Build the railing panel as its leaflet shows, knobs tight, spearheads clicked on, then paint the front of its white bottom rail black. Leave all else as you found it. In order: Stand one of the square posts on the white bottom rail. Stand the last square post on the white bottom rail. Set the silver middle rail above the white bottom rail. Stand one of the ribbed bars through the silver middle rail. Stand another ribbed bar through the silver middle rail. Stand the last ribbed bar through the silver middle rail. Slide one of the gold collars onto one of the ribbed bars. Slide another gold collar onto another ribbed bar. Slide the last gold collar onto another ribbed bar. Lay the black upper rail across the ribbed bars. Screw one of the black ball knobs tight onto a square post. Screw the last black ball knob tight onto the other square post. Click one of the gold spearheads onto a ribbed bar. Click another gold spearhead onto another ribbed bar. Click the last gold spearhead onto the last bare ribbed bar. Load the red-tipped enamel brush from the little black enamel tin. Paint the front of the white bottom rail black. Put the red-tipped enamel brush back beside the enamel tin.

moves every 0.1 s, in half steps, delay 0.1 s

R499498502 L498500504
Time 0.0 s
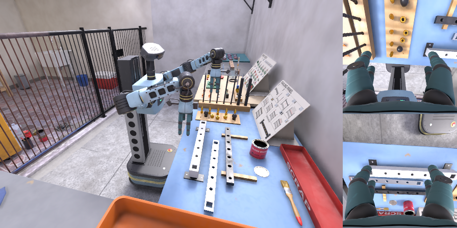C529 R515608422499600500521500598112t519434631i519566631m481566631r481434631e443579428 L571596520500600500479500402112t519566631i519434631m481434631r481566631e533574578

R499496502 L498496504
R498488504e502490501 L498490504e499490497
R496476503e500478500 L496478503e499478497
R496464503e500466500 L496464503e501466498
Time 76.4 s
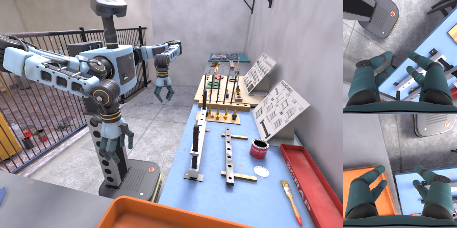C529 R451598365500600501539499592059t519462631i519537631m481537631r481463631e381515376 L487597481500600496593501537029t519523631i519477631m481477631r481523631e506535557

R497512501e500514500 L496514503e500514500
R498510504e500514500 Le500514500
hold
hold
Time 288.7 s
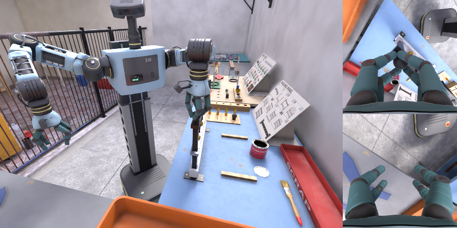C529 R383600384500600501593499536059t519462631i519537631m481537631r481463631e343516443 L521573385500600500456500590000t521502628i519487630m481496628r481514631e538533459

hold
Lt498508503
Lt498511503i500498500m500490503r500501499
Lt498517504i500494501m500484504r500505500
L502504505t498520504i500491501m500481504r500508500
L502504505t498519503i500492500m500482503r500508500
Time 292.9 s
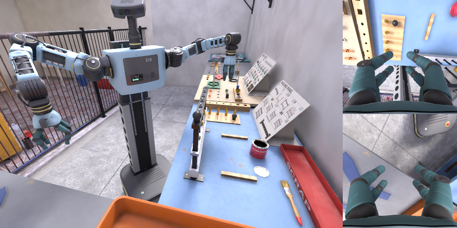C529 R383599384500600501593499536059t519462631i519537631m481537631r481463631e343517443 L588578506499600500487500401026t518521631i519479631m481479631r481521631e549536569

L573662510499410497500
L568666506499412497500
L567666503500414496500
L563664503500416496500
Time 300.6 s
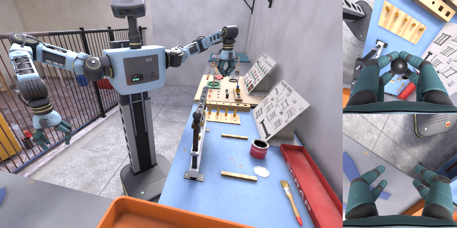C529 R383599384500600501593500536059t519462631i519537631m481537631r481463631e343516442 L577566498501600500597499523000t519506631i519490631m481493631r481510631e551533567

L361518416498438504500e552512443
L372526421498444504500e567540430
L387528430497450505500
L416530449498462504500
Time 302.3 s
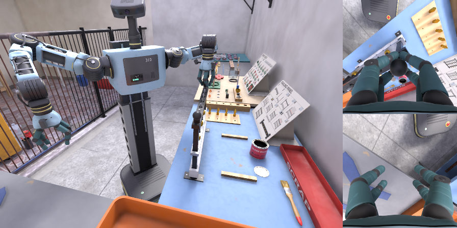C529 R383599384500600501593500536059t519462631i519537631m481537631r481463631e343516442 L548575479500600500576501565000t519506631i519490631m481493631r481510631e564538552

Lt500504500
hold
hold
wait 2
L499492502t500507500i500493500m500493500r500507500
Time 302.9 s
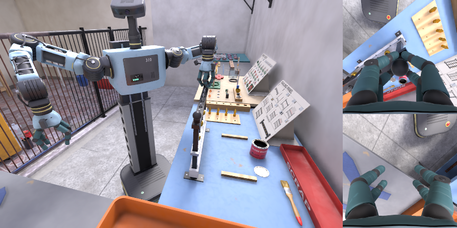C529 R383599384500600501593500536059t519462631i519537631m481537631r481463631e343516442 L548576479500600500576501565004t519510631i519490631m481490631r481510631e563538552

L499486502t500511500i500489500m500489500r500511500
L499478502
L499474502
L499478502
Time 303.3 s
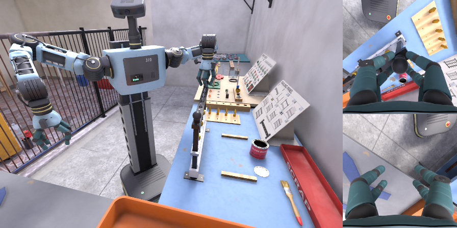C529 R383599384500600501593500536059t519462631i519537631m481537631r481463631e343516442 L548574479499600500576501565023t519520631i519481631m481480631r481519631e564538552

hold
hold
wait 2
Lt500496500i500504500m500505500r500496500
hold
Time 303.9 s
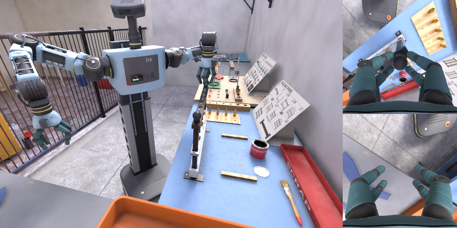C529 R383599384500600501593500536059t519462631i519537631m481537631r481463631e343516442 L548572479500600499576501565026t519521631i519480631m481479631r481521631e565539551

Lt500496500m500505500r500496500
Lt500496500i500504500m500505500r500496500
Lt500496500i500504500r500496500
Lt500498500i500504499m500504499r500496499
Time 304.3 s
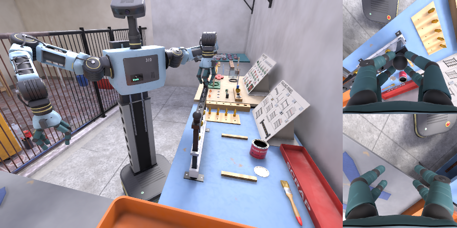C529 R383599384500600501593500536059t519462631i519537631m481537631r481463631e343516442 L548572479500600500576501565017t519517631i519484631m481484631r481517631e565539551

Lt500490495i500517492m500518491r500482492
Lt500483491i500527485m500529484r500472484
L499500502500524500500i500523487m500525485r500475486
L499502502500570500500t499486493i500524486m500525485r500474485
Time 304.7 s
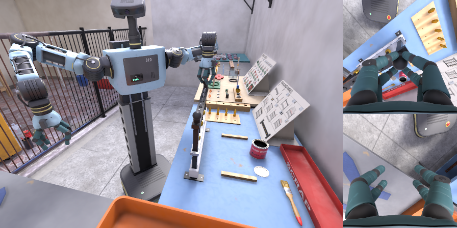C529 R383599384500600501593500536059t519462631i519537631m481537631r481463631e343516442 L548572479500600499576501565001t519509628i519491628m481492628r481510629e565539551

L501502503501612498500t499487494i500525485m500523486r500475485
L501502503501640498500t499485493i500527483m500525484r500473483
L501502503501652498500t499486493i500526484m500524484r500474484
L501502503500658500500t499488494i500523486m500522486r500476486
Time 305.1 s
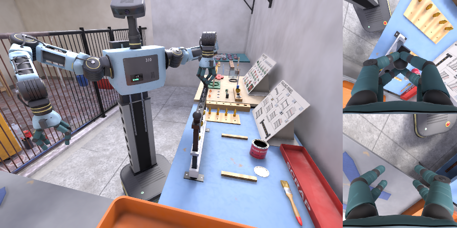C529 R383599384500600501593499536059t519462631i519537631m481537631r481463631e343516442 L548572479500600500597500525000t520506627i519493628m481495627r481507628e565540550

L501502503500660500500t499491496i500520489m500518490r500479489
L501502503498660499500t499493498i500516492m500515493r500483492
L499504502498660499500t499495498i500514493m500512494r500486493
L499504502498660499500t498496499i500511495m500509496r500488495
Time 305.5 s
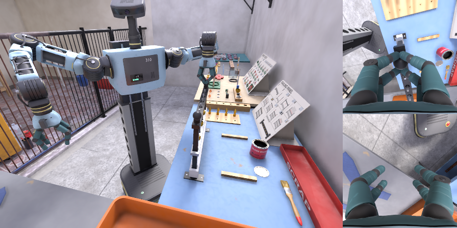C529 R383599384500600501593499536059t519462631i519537631m481537631r481463631e343516442 L548572479500600500583500444000t520506627i519493628m481495628r481507628e565539550

L500504500501658498500t498499500i500508497m500505498r500492497
L500504500501658498500t499501501i500505499m500502499r500495499
L500504500501658498500t499502501i500503499m500499500r500497499
L500506500500660500500t499503502i500501500m500498501r500499500
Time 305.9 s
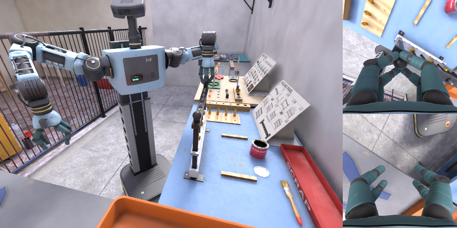C529 R383599384500600501593499536059t519462631i519537631m481537631r481463631e343516442 L548572479500600500514500401000t520506628i519492629m481495628r481508629e565539550

L500506500500660500500t499503502i500500501m500498501r500500501
L500506500500660500500t499504502i500499500m500497501r500501501
L500506500500660500500i500499500m500496501r500502501
L500506500500660500500m500498502r500501501
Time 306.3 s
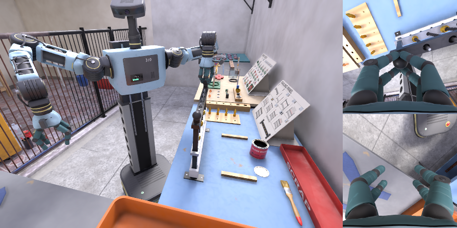C529 R383599384500600501593499536059t519462631i519537631m481537631r481463631e343516442 L548571479500600500435500424000t520507629i519491630m481493629r481508629e565540550

L500506500500660500500i500500501
L500506500500660500500i500500501r500502501
L500506500500660500500m500498501
L500506500500658500500
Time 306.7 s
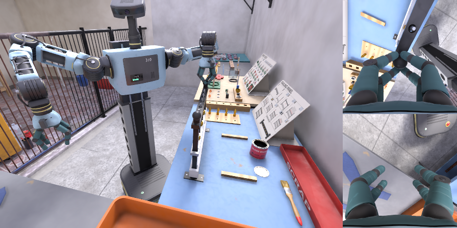C529 R383599384500600501593499536059t519462631i519537631m481537631r481463631e343516442 L548571479500600500400500499002t520508629i519490630m481493629r481509630e565540550

L500508500500658500500t499503501m500497501
L500508500500660500500i500499500
L501508503500660500500
L501506503500660500500r500502501
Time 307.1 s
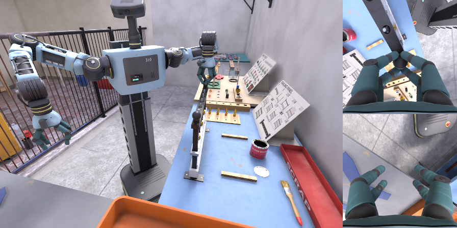C529 R383599384500600501593499536059t519462631i519537631m481537631r481463631e343516442 L548572479500600500433500574003t520509629i519490630m481493629r481509630e565540550

L501506503500634500500
L501506503500590500500
hold
hold
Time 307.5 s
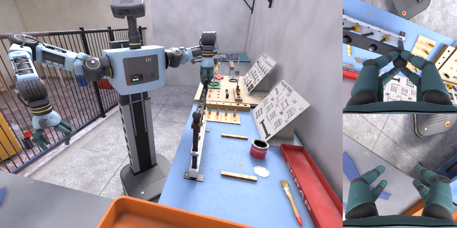C529 R383599384500600501593499536059t519462631i519537631m481537631r481463631e343517442 L548572479500600500500500600004t519509629i519489630m481493629r481509629e565539550

hold
hold
hold
Lt499503502i500499501m500496502r500503502
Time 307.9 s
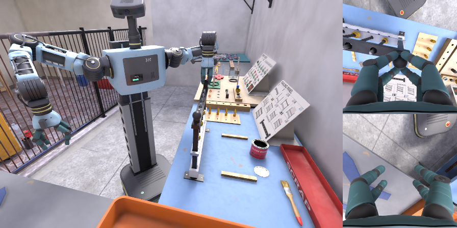C529 R383599384500600501593499536059t519462631i519537631m481537631r481463631e343516442 L548572479500600500508500600004t519509629i519489630m481493629r481509629e565539550

Lt499507502i500495501m500492502r500507502
Lt499511502i500490501m500487502r500512502
Lt499511501i500489501m500486502r500513502
Lt500508500i500491501m500488501r500510501
Lt500503500i500495500r500505500
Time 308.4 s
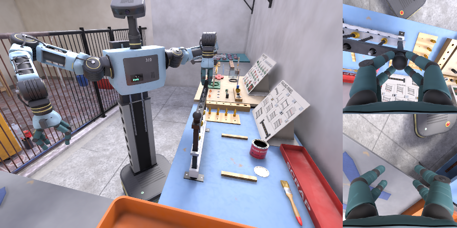C529 R383599384500600501593500536059t519462631i519537631m481537631r481463631e343517442 L548572479500600500508500600021t519519631i519482631m481483631r481518631e565539551

Li500499500m500498500r500502500
hold
L499500502500474500500
L499500502500430500500
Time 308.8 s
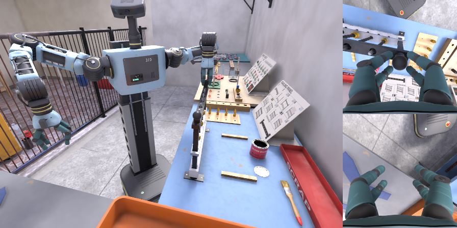C529 R383599384500600501593500536059t519462631i519537631m481537631r481463631e343516442 L548572479500600500507500600028t519522631i519478631m481477631r481523632e565539551

L499500502500388500500
L499500502500362500500
L499500502500350500500
L499500502499346502500
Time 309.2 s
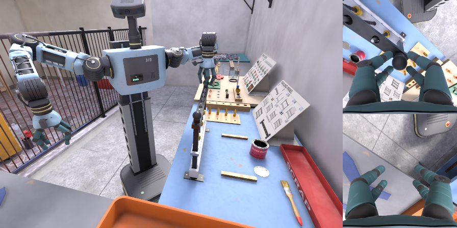C529 R383599384500600501593500536059t519462631i519537631m481537631r481463631e343516442 L548572479500600500453500588028t519522631i519478631m481478631r481523632e565539550

L499500502499344502500e502502501
L499500502499344502500
L499500502500344500500
L499500502500342500500
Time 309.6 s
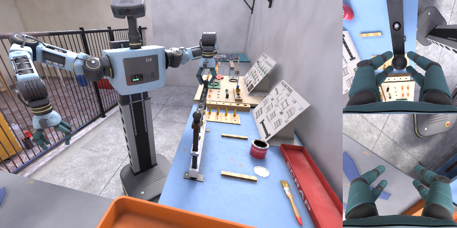C529 R383599384500600501593500536059t519462631i519537631m481537631r481463631e343517442 L548573479499600500403499525028t519522631i519478631m481478631r481523632e565539551

L499498502500342500500
L499498502500344500500
L499498502500344500500
L499500502500344500500
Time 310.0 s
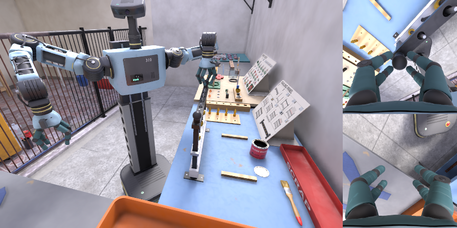C529 R383599384500600501593500536059t519462631i519537631m481537631r481463631e343517442 L548572479500600500417500444028t519522631i519478631m481478631r481523632e565539551

L499500502500344500500
L499500502500344500500
L499500502499344502500
L499500502499344502500
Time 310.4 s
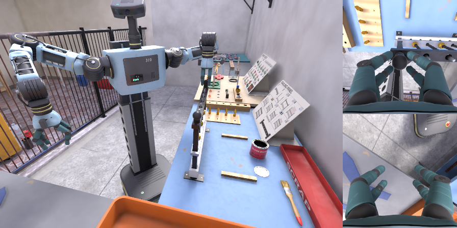C529 R383599384500600501593500536059t519462631i519537631m481537631r481463631e343517442 L548572479500600500486500401028t519522631i519478631m481478631r481523632e565539550

L499500502499344502500
L499500502500344500500
L499500502502344501500
L499500502502342501500
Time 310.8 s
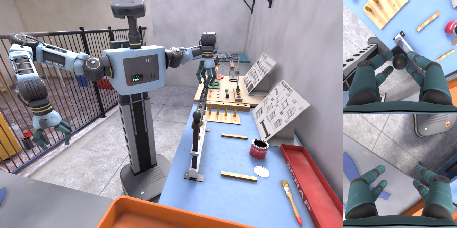C529 R383599384500600501593500536059t519462631i519537631m481537631r481463631e343517442 L548572479500600499564499423028t519522631i519478631m481478631r481523632e564539551

L501500503499342502500
L501498503499344502500
L499498502499344502500e503502499
L499500502499344502500
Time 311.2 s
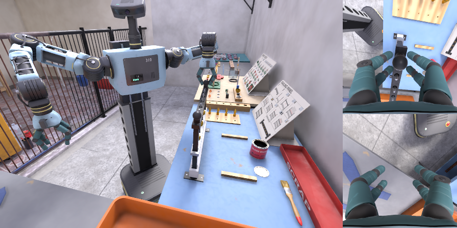C529 R383599384500600501593500536059t519462631i519537631m481537631r481463631e343517442 L548572479500600499600500497028t519522631i519478631m481478631r481523632e564538551

L500500500500368500500
L500500500500414500500
L499500502500456500500
hold
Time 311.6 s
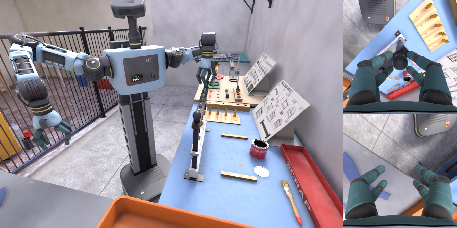C529 R383599384500600501593500536059t519462631i519537631m481537631r481463631e343517442 L548572479500600499581500558028t519522631i519478631m481478631r481523632e565539551

hold
hold
hold
Lt500494500i500505500m500506500r500494500
hold
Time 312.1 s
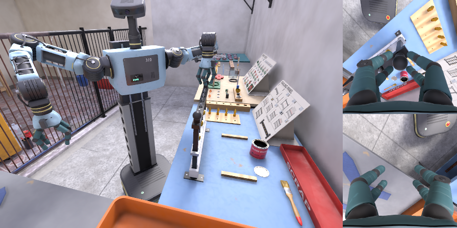C529 R383599384500600501593500536059t519462631i519537631m481537631r481463631e343517442 L548572479500600499579500562027t519522631i519478631m481478631r481522632e564539551

Lt500494500i500505500m500506500r500494500
Lt500495500i500505500m500506500r500494500
Lt500495498i500506498m500507498r500493498
Lt500486494i500520491m500520491r500479490
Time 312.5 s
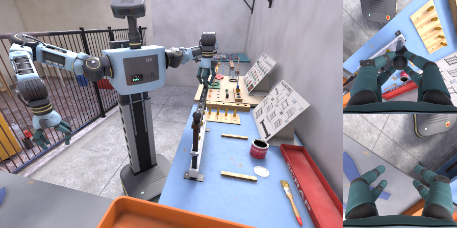C529 R383599384500600501593500536059t519462631i519537631m481537631r481463631e343517442 L548572479500600499579500562014t519515632i519484631m481485632r481516632e564539551

L499500502500526500500t500479489i500530483m500530482r500469482
L499498502500570500500t500483492i500524487m500526485r500474485
L499498502500612500500t499488495i500520490m500524488r500476488
L499502502500640500500t499493497i500516492m500517492r500481490
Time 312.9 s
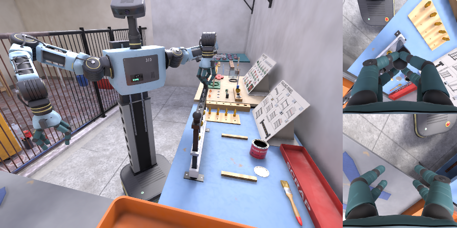C529 R383599384500600501593500536059t519462631i519537631m481537631r481463631e343517442 L548572479500600499585500552000t520505627i519492628m481492628r481510629e564539551

L501502503500650500500t499496499i500513494m500512495r500484493
L499502502501654498500t499498500i500510496m500509497r500487495
L499502502501656498500t499500501i500506498m500505498r500491497
L499504502501658498500t498502501i500504499m500503499r500493498
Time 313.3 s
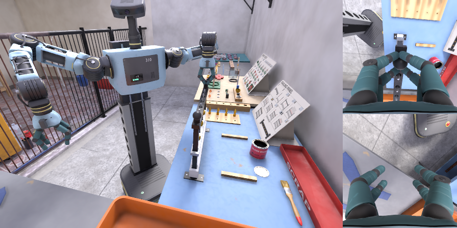C529 R383599384500600501593499536059t519462631i519537631m481537631r481463631e343517442 L548572479500600500595500469000t520505628i519491629m481493629r481511630e565539551

L500504500500658500500t498503502i500502500m500501500r500495499
L500504500500658500500t499504501i500501500m500500501r500497499
L500504500500656500500t499504502i500500501m500499501
L500504500498656499500t499504502i500499501m500499501r500498500
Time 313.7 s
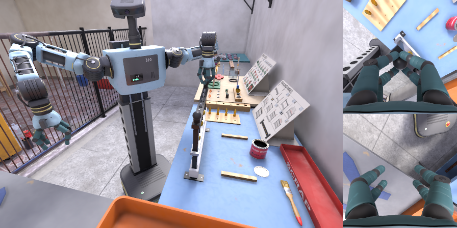C529 R383599384500600501593499536059t519462631i519537631m481537631r481463631e343517442 L548572479500600500550500413000t520506629i519491630m481492629r481511630e565539550

L500504500498658499500t499505502m500498501r500499500
L499506502498658499500
L499506502500658500500i500499500m500497501
L499506502500656500500r500500499
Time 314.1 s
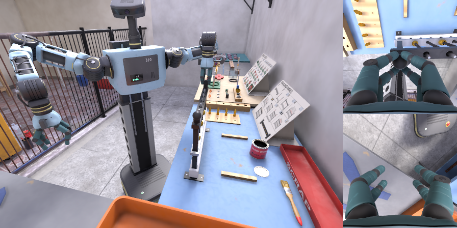C529 R383599384500600501593499536059t519462631i519537631m481537631r481463631e343517442 L548572479500600499459499409003t520510630i519490630m481492630r481511631e565539550

L500506500500656500500
L502506501498656499500
L502504501498658499500i500499501r500500501
L499504502498658499500t499502501
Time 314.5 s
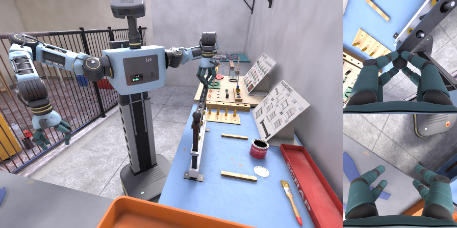C529 R383599384500600501593499536059t519462631i519537631m481537631r481463631e343517442 L548572479500600500405500469004t519510630i519489630m481491629r481512630e565539550

L499504502501658498500
L499506502501658498500
L500506500501658498500
L500506500500656500500
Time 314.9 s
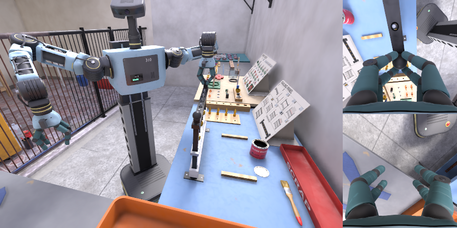C529 R383599384500600501593499536059t519462631i519537631m481537631r481463631e343517442 L548572479500600499414500551006t519511630i519489631m481491630r481511631e565539551

L500506500500656500500
L500506500500656500500
L500506500500632500500
L499506502500588500500
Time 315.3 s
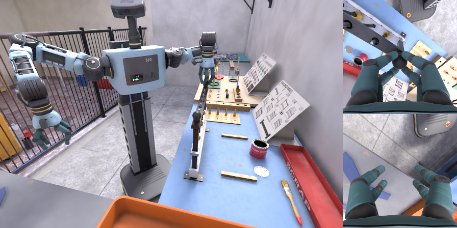C529 R383599384500600501593500536059t519462631i519537631m481537631r481463631e343517442 L548572479500600499479501598006t519511630i519489631m481491630r481511631e565539551

hold
hold
hold
hold
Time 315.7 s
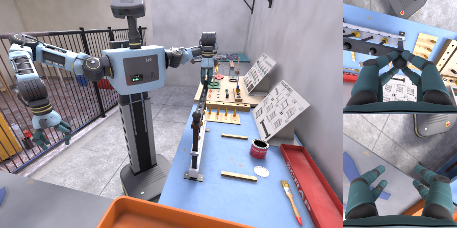C529 R383599384500600501593499536059t519462631i519537631m481537631r481463631e343517442 L547572479500600499507501600006t519511630i519489631m481491630r481511631e564539551

hold
Lt500502500i500498500m500496501r500501500
Lt500506500i500495500m500493501r500505500
Lt500509501i500491501m500489502r500509501
L500504500t499509501i500490501m500488502r500510501
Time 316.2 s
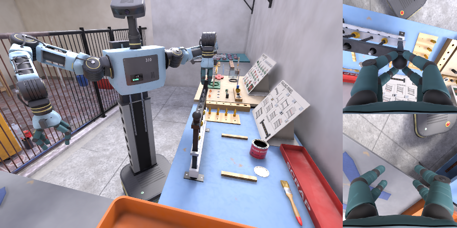C529 R383599384500600501593500536059t519462631i519537631m481537631r481463631e343517442 L547572479500600499508501600011t519515630i519487630m481489629r481513631e564539551

Li500491501m500489501r500508500
Lr500504500
Lt500501500i500498500m500498500
hold
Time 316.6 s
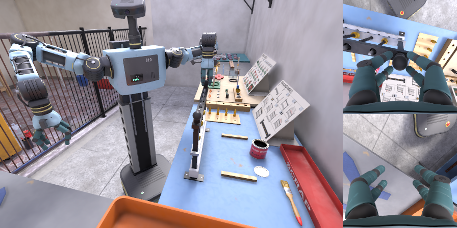C529 R383599384500600501593500536059t519462631i519537631m481537631r481463631e343517442 L548573479499600499507501600028t518522631i519478631m481477631r481522631e565539551

L501500503500476500500m500501500
L501500503500430500500
L501500503500388500500
L499500502500360500500
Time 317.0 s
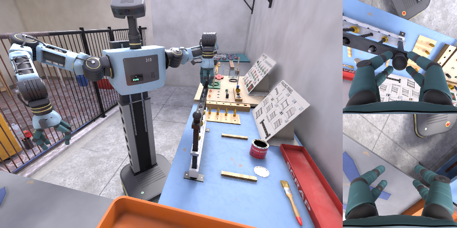C529 R383599384500600501593500536059t519462631i519537631m481537631r481463631e343517442 L548573479500600500489500599028t518522631i519478631m481478631r481522631e564539551

L499500502500350500500
L499500502500346500500e504504497
L499500502499344502500
L499500502499344502500
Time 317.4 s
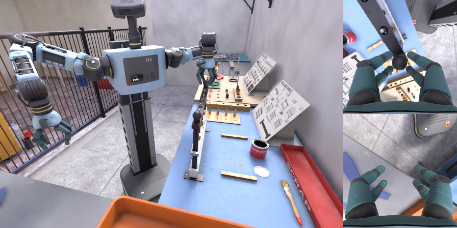C529 R383599384500600501593500536059t519462631i519537631m481537631r481463631e343517442 L548573479500600500421500562028t518522631i519478631m481478631r481522631e565539551

L499498502499344502500
L499500502500344500500
L499498502500344500500
L499500502500344500500
